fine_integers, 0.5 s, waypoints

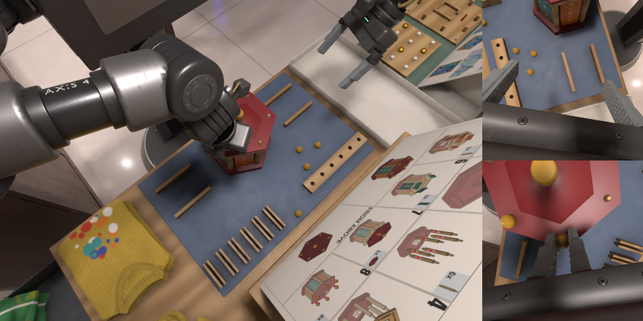R 462 -51 183, -10 20 -97, 86 50 1, 16. L 493 251 230, -15 -54 -83, -89 45 -13, 110. Base. Camera 666 -186 703, -28 23 -93, 67 74 -1
46236,-5091,18294,-14694,-25552,-1807,1625,49337,25139,22977,13469,-22881,5599,10992,0,0,0

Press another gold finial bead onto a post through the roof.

46153,-5086,17763,-14698,-25553,-1803,38,49303,25141,23006,13469,-22882,5597,10992,12,1,6
